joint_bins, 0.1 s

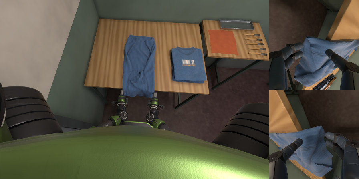R joints -46 -21 76 -101 -53 -45, 380 -117 13, 61 4 -79, -77 24 -59, 56, tips 0 -37 145, 12 36 147, -12 36 147. L joints -48 -20 75 -100 -54 -45, 383 108 13, 62 -4 -78, 77 24 59, 55, tips 0 37 145, 12 -36 147, -12 -35 147. Torso joints 798. Base. Camera 86 4 977, 35 3 -94, 7 -100 0

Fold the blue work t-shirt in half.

128 128 128 128 128 128 113 128 128 128 128 128 128 128 128 128 128 128 128 128 128 128 112 128 128 128 128 128 128 128 128 128 128 128 128 128
